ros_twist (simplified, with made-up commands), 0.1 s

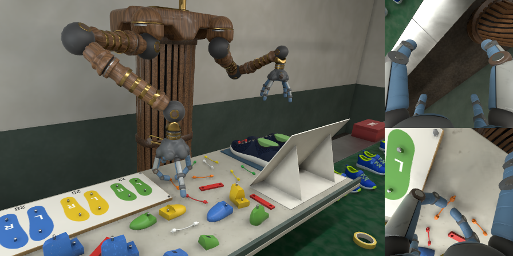R 512 -371 14, 0 0 -100, 32 95 0, 17, tips 0 -19 163, 146 0 157, 0 18 163, -146 0 157. L 267 604 220, 0 0 -100, 0 -100 0, 195, tips 0 110 179, 110 0 179, 0 -110 179, -110 0 179. Base. Camera 1336 -947 557, -74 60 -31, 62 79 4

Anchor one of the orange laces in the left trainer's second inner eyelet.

right_twist: {linear: {x: -0.002, y: -0.001, z: -0.034}, angular: {x: 0.00, y: 0.01, z: -0.02}}
right_gripper: {position: 0.018}
right_thumb: {thumb_x: 0.000, thumb_y: 0.000, thumb_z: 0.000}
right_index: {index_x: 0.000, index_y: 0.000, index_z: 0.000}
right_middle: {middle_x: 0.000, middle_y: 0.000, middle_z: 0.000}
right_ring: {ring_x: 0.000, ring_y: 0.000, ring_z: 0.000}
left_twist: {linear: {x: 0.000, y: 0.000, z: 0.000}, angular: {x: 0.00, y: 0.00, z: 0.00}}
left_gripper: {position: 0.195}
left_thumb: {thumb_x: 0.000, thumb_y: 0.000, thumb_z: 0.000}
left_index: {index_x: 0.000, index_y: 0.000, index_z: 0.000}
left_middle: {middle_x: 0.000, middle_y: 0.000, middle_z: 0.000}
left_ring: {ring_x: 0.000, ring_y: 0.000, ring_z: 0.000}
cmd_vel: {linear: {x: 0.000, y: 0.000}, angular: {z: 0.00}}
